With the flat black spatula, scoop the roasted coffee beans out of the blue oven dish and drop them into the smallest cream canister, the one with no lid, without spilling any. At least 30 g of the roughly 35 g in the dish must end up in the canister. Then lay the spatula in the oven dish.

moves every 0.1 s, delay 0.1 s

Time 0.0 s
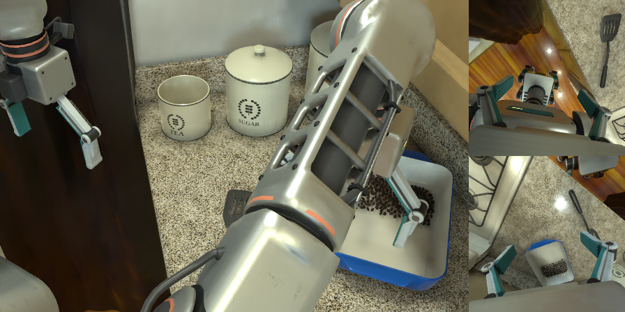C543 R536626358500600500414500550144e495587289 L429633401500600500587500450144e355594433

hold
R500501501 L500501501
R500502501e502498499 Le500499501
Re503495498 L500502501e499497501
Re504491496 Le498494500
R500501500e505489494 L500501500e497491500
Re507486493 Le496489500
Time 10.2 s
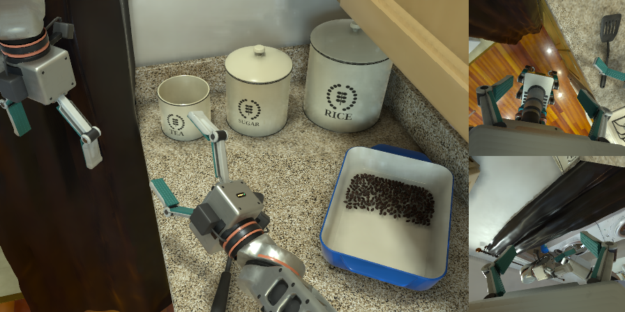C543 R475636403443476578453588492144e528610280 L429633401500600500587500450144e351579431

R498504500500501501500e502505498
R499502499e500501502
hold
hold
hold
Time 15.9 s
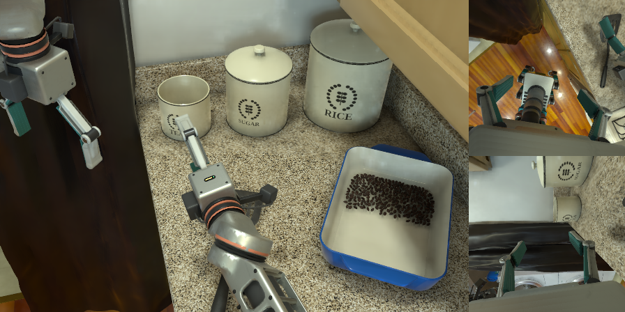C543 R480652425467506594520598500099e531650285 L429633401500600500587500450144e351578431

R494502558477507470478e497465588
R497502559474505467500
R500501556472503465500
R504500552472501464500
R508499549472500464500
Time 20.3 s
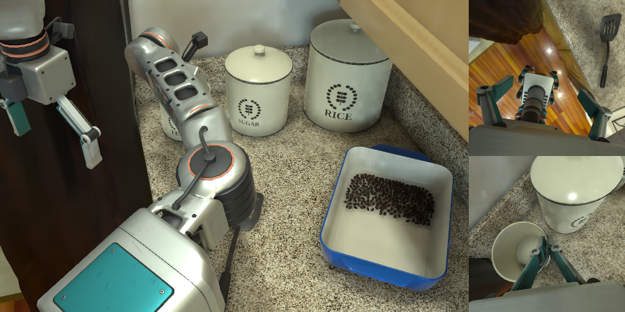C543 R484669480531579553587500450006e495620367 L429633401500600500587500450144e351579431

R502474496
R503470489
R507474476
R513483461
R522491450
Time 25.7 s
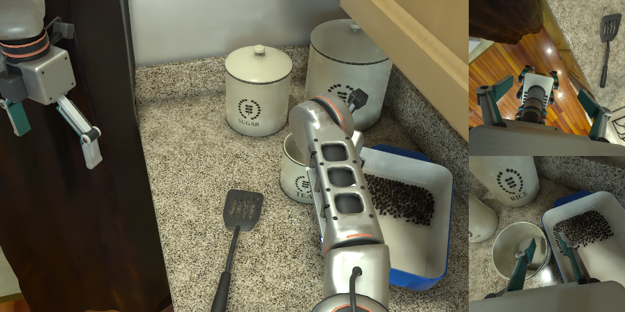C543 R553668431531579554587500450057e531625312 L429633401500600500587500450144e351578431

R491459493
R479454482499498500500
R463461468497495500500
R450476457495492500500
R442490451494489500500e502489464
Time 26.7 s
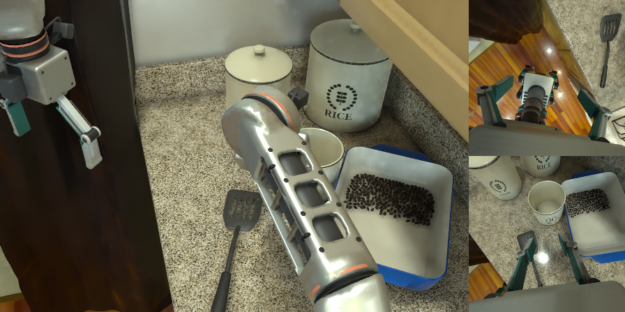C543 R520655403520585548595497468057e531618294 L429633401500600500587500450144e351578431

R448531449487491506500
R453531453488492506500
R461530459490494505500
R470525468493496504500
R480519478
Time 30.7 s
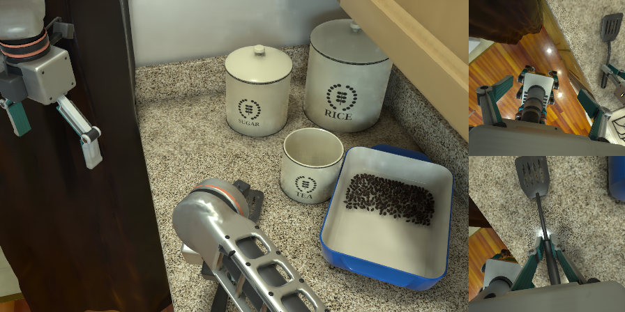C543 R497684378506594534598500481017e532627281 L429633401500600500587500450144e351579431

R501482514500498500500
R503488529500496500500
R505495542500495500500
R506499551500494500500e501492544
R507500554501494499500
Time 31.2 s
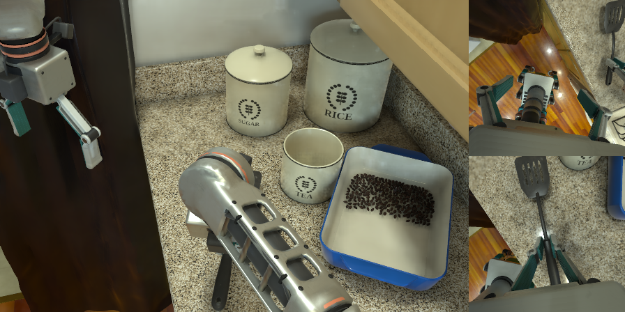C543 R498678390504594533599500487017e532623293 L429633401500600500587500450144e351579431

R507499552501494499500
R506501548501494499500
R504508536501495500500
R503514522
R502518509
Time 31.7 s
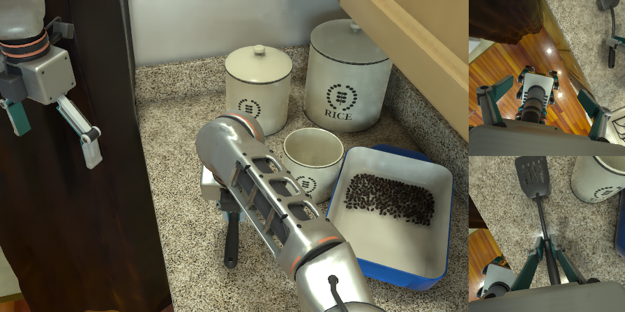C543 R501680408502594533600500494017e531622307 L429633401500600500587500450144e351579431

R501518502
R501515500
R500510501
R500505501
hold
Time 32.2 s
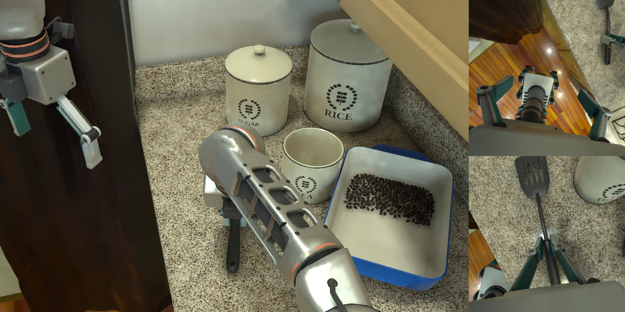C543 R501686409502594534600500495017e531626309 L429633401500600500587500450144e351579431

hold
hold
R500501500500500500529
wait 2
R500500500
hold
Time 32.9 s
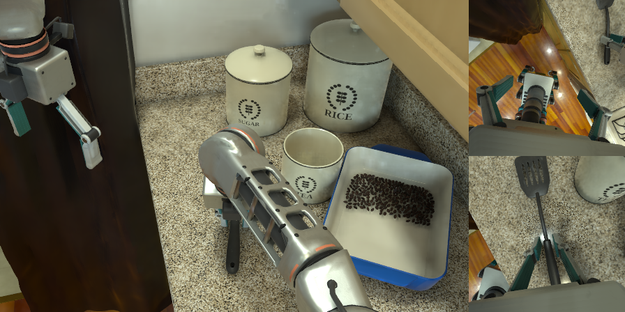C543 R501686409502594534600500494041e531626309 L429633401500600500587500450144e351579431

hold
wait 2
R501500500502500500500
R502499500505500500500
R502498499510500499500
R501497497516500499500
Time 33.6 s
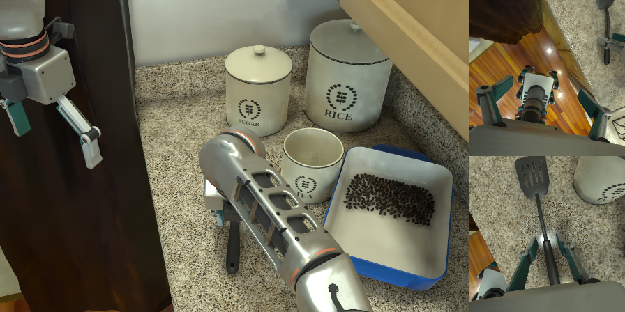C543 R501686409502593537600500494047e532627308 L429633401500600500587500450144e351579431

R500498496521500499500
R500499495524500499500
R499500495524500499500
R500502495524500499500
R499502496521500499500
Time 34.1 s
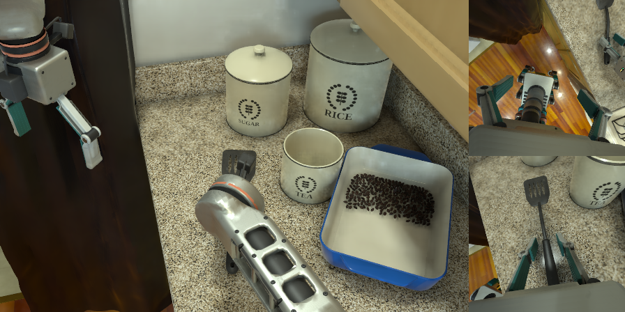C543 R501686408504577563600500494047e533634291 L429633401500600500587500450144e351579431

R500502496516499499500
R499501497510499500500
hold
R500500500502500500500
hold
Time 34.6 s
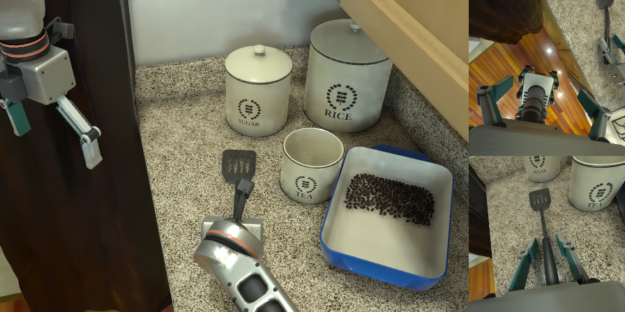C543 R501686407504564576600500495047e532638279 L429633401500600500587500450144e351579431

hold
hold
R500500500500500500460
R500500500500500500460
R500500500500500500460
R500500500500500500467
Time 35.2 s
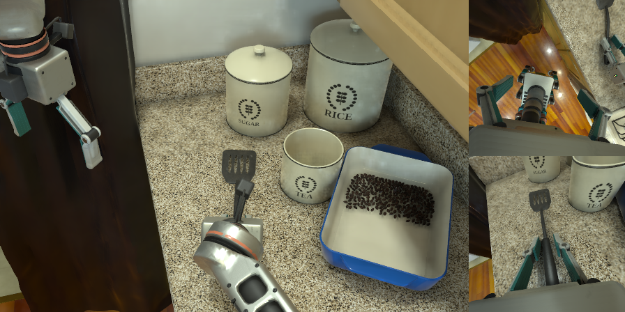C543 R501686407504564577600500495021e532638279 L429633401500600500587500450144e351579431

hold
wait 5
R500495499
R500488497
R501474496
R503461494
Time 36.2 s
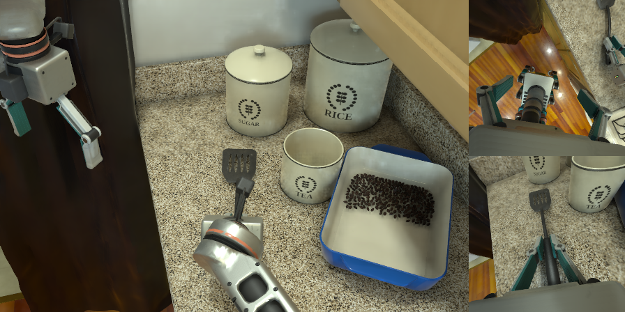C543 R501683406504564576600500494018e531637278 L429633401500600500587500450144e351579431

R507445494500500499500
R511434493e498477491
R518428493499500498500e498477494
R526427493497500497500
R537433493494501497500
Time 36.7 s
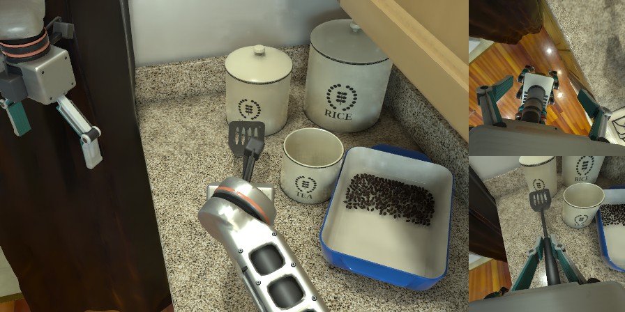C543 R506659403505565576600498494018e531631276 L429633401500600500587500450144e351579431

R546441492490503498500
R554454489485505501500
R557465484480507503500
R552478479478507505500
R543487477480506504500
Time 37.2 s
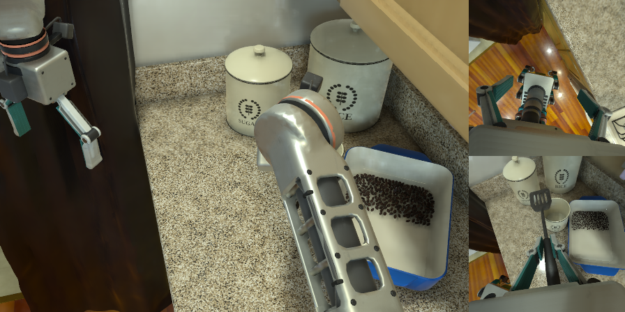C543 R526638398508578562599497490018e531622281 L429633401500600500587500450144e351579431

R530494479486505503500e498485510
R519497485491503501500
R509499491
hold
hold
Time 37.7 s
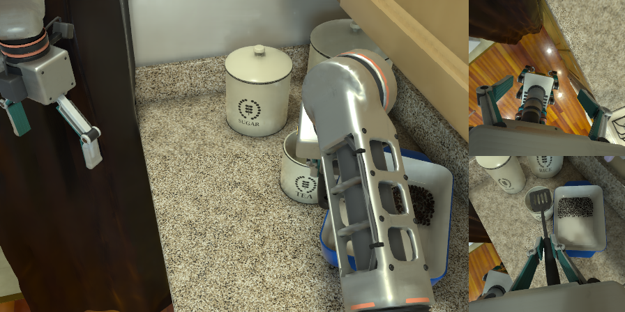C543 R536635391508588547599499485018e531616286 L429633401500600500587500450144e351579431

hold
hold
R503500496500502500500
R507501491500505500500
R515501481500509500500
R521502473501513500500
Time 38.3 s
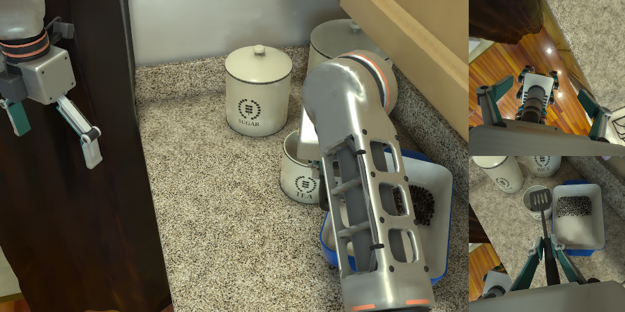C543 R537636390509588547599499483018e531617285 L429633401500600500587500450144e351579431

R526504467501515501500
R527506465501517501500
R529508465501517500500
R529511466501518499500
R529520469502517499500
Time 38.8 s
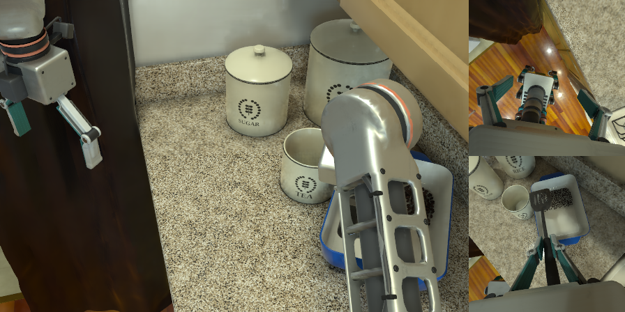C543 R547637377518587545593500462018e530621274 L429633401500600500587500450144e351579431

R527532472503517498500
R522546478503513498500
R515554483503510498500
R508552490501505499500
R504545495499502501500
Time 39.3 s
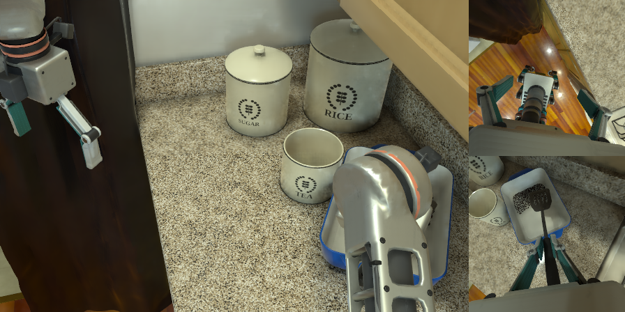C543 R558652366530585543582500443018e527629262 L429633401500600500587500450144e351579431

R502535499
R502529500
R503521504
R503516508501500499500
R505510515
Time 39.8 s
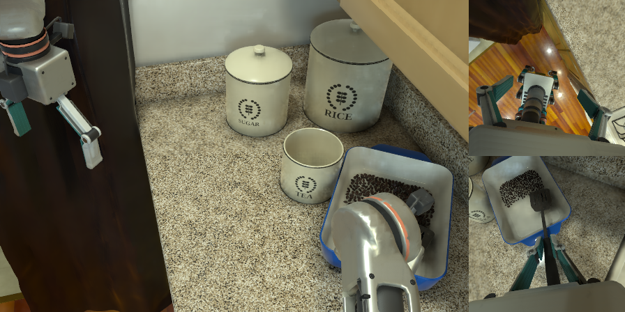C543 R559667365530586541581500441018e525632258 L429633401500600500587500450144e351579431

R507507520501500499500
R509504523501500499500
R510503525
R509503525501500499500e508493520
R509504525502500499500
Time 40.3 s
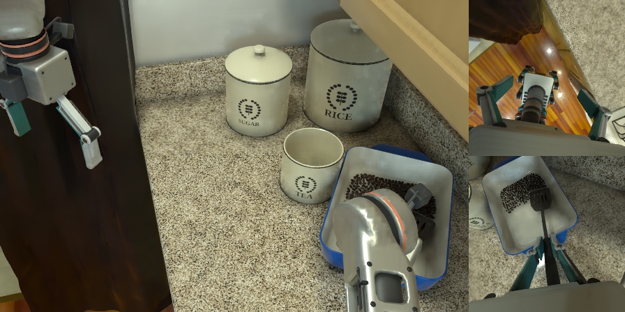C543 R562670373532585543581500441018e528631264 L429633401500600500587500450144e351579431

R508505524503500498500
R508506523503500498500
R507506523503500498500
R508505523503500498500
R509504522502499498500
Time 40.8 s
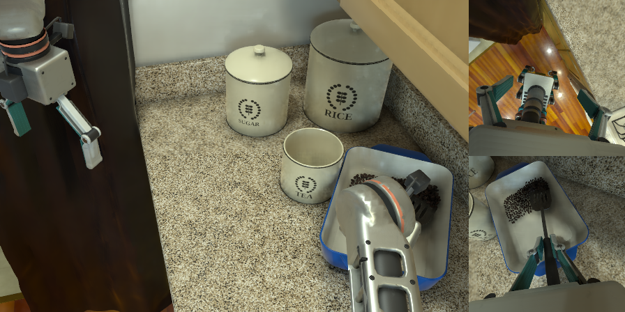C543 R566673384533582546581500441018e530629271 L429633401500600500587500450144e351579431

R512504517502496498500
R518503507501489499500
R524503497501484500500
R523501493501482500500
R518501495501484500500
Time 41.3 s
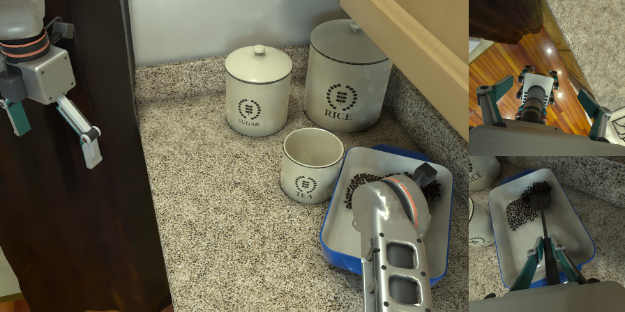C543 R572674389530581551587500450018e531630275 L429633401500600500587500450144e351579431

R510500500500489499500
R505499503
hold
R501500504
hold
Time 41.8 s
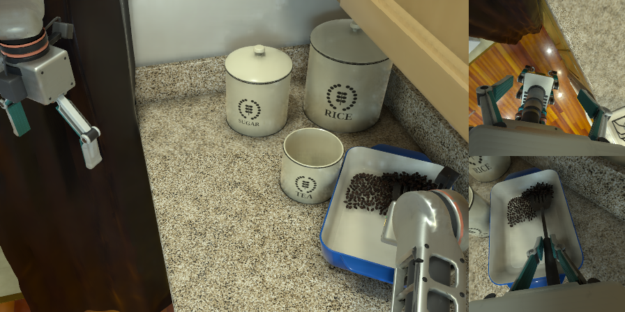C543 R577674388522581555593500464018e531631275 L429633401500600500587500450144e351579431

hold
hold
hold
hold
hold
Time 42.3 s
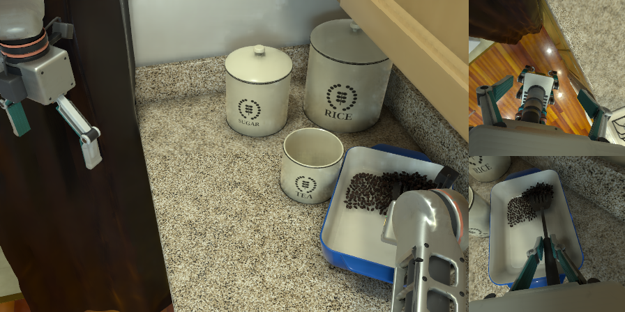C543 R577674388522581555593500464018e531631275 L429633401500600500587500450144e351579431

R500501501
R500500500
R499499499501500500500
R499497498502500499500
R499496498503500499500
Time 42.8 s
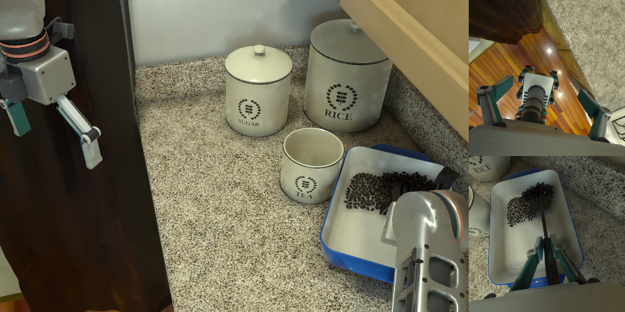C543 R577674388522580555593500464018e531631274 L429633401500600500587500450144e351579431

R499496498504500498500
R500496499505500498500
R500496500505500498500
R500496501506499498500
R500496501506499498500
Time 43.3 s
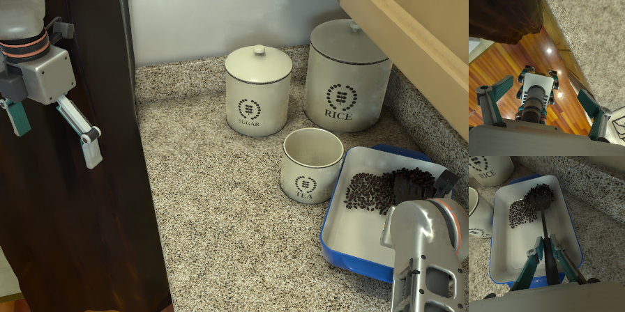C543 R576673388524576560593500464018e530632270 L429633401500600500587500450144e351579431

R500497500506500498500
R499496498506500498500
R496494494505500498500
R494493490504500498500
R493490487503500499500
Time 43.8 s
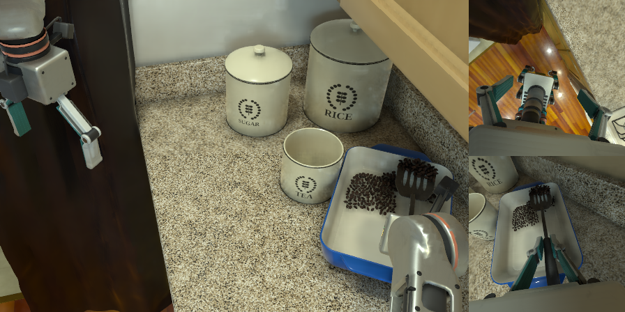C543 R576671387526571566593500464018e528633266 L429633401500600500587500450144e351579431

R491487486
R487482486502501500500
R480479487501502500500
R466478495501507500500
R453479503500511500500
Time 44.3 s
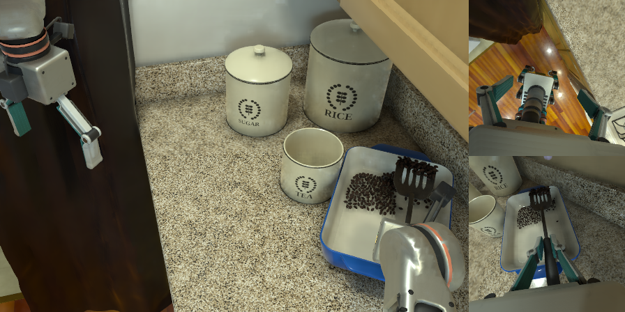C543 R571665382527568568593500463018e526633259 L429633401500600500587500450144e351579431

R442482513499515500500
R438483519500517500500
R437485522500519501500e515485541
R439486523500520501500
R440486522499518501500
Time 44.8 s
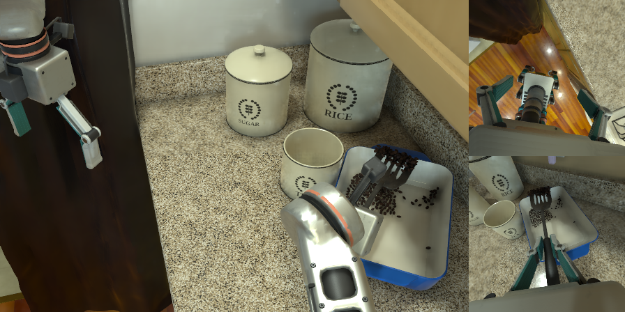C543 R549658386541569560583500444018e528631264 L429633401500600500587500450144e351579431

R442487520499514501500
R444490519499508500500
R447494518499504500500
R450498518e499477547
R452499518
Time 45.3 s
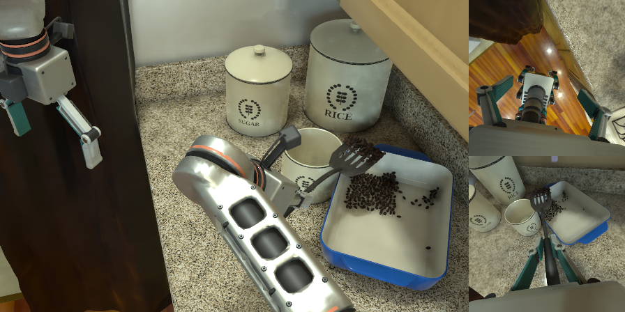C543 R525653394551569551571500430018e532621288 L429633401500600500587500450144e351579431

R454500518
R458499517499500502500
R473489514494500506500
R490478512488500511500
R503469511484499516500
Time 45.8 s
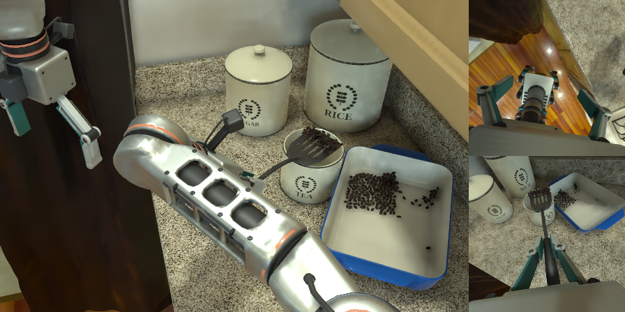C543 R506652402550571549570500429018e529612306 L429633401500600500587500450144e351579431

R510466511483499518500
R513465513484500517500
R515466515484500517500
R517467517484500516500
R518469518484500516500
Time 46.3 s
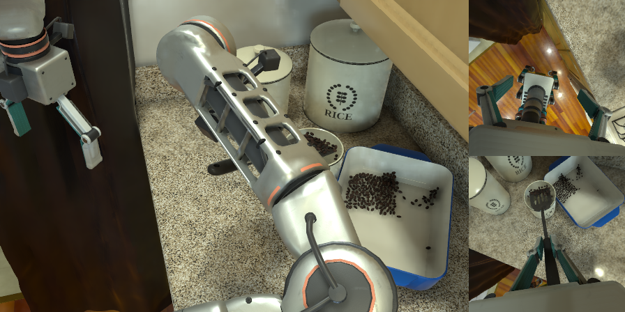C543 R510637407527593526571500429018e523600317 L429633401500600500587500450144e351579431

R516474517486500514500
R512479514490500510500
R508487508494500506500
hold
R502498501
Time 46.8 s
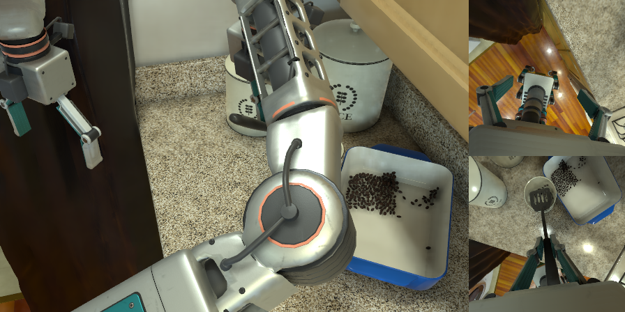C543 R516628413510599510571500430018e516594328 L429633401500600500587500450144e351579431

hold
hold
R499500499
R496502496503500497500
R491505491506501494500
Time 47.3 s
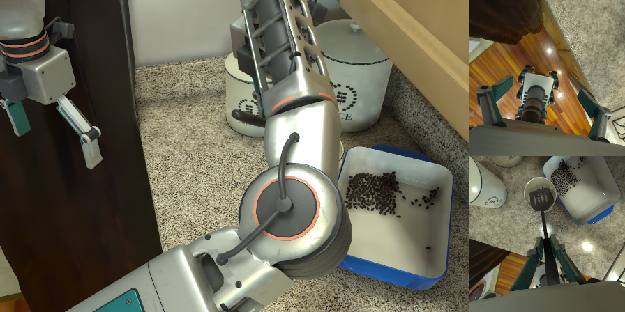C543 R516628413509599510571500430018e516594329 L429633401500600500587500450144e351579431

R484510484510500489500
R478515477514500486500
R481518473516496485500
R490519471516492486500
R510515471512484491500
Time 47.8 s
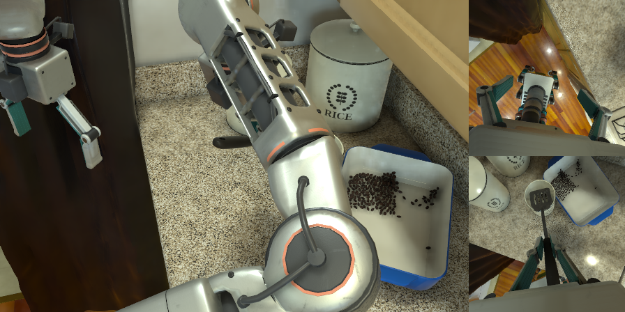C543 R510632407525594525571499430018e522598316 L429633401500600500587500450144e351579431

R528510471508477495500
R543504473504472498500
R551500475501470499500e510535448
R552498481500471500500
R549497487499473500500
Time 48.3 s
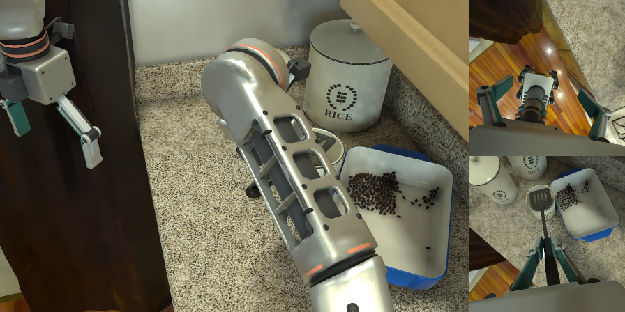C543 R521637395521587544590500456018e531615293 L429633401500600500587500450144e351579431

R539498493499478499500
R529498496499484499500
R516498498
R507499499
R502500500500499499500
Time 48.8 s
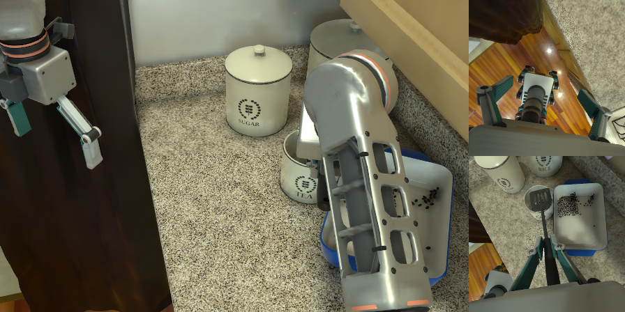C543 R537636391507588547599500485018e531620287 L429633401500600500587500450144e351579431

R501500500
hold
hold
R502500494500501500500
R506501487500503500500
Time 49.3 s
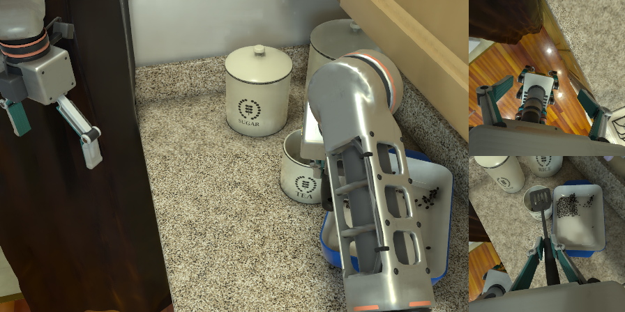C543 R537636391507588547599500486018e531620287 L429633401500600500587500450144e351579431

R512502473501507500500
R518504463501509500500
R523510455501511500500
R524518455502512500500
R521533461503511500500
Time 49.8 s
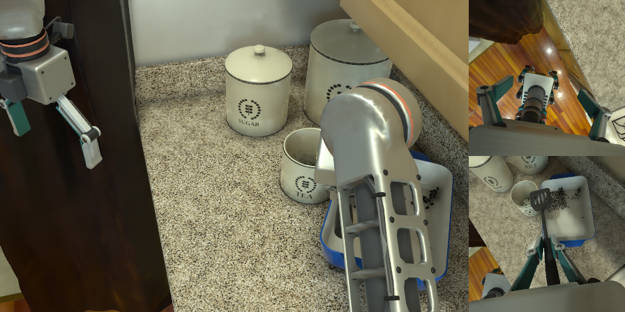C543 R545639376513587547596500473018e530624273 L429633401500600500587500450144e351579431

R516546470504508499500
R510555479502505499500
R505555487
R501546494498501501500
R500537498
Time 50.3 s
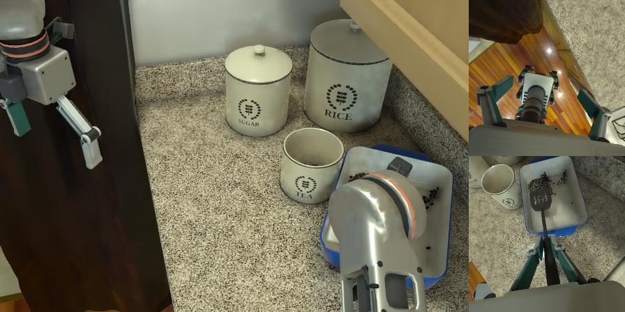C543 R549658368518586548594500466018e526631259 L429633401500600500587500450144e351579431

R500528501
R501524502
R503517508
R505510515502500499500
R507506522
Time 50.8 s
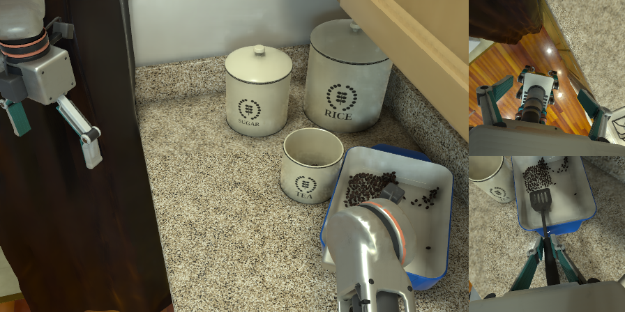C543 R550669370518586548594500465018e525632258 L429633401500600500587500450144e351579431

R508505525502500499500
R510504526
R511504525501500500500
R510505524502500499500
R509506524503500499500e506497517
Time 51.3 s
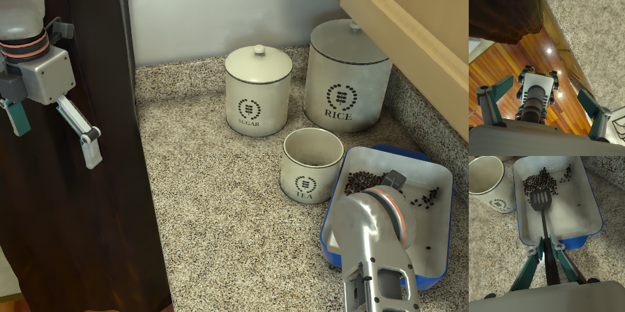C543 R554670379518585550594500466018e528633264 L429633401500600500587500450144e351579431

R509506523503500499500
R509505523503500499500
R510505524
R509505523502500499500
R508504521502500499500
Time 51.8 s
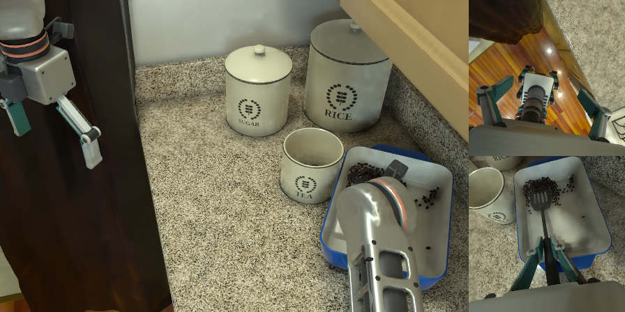C543 R558673389519582553594500466018e530632271 L429633401500600500587500450144e351579431

R507503518
R504502514
R503501509
hold
hold
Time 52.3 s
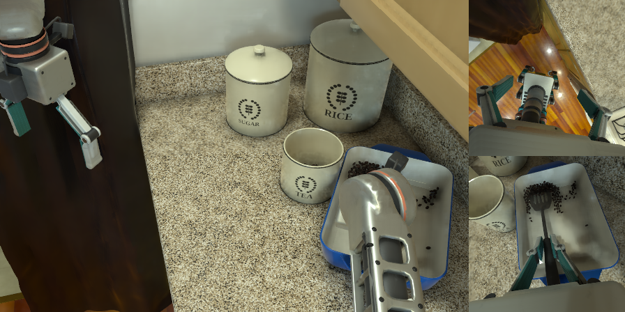C543 R560674395520582554594500466018e531632277 L429633401500600500587500450144e351579431

hold
R501501503
hold
hold
R501500502501500500500
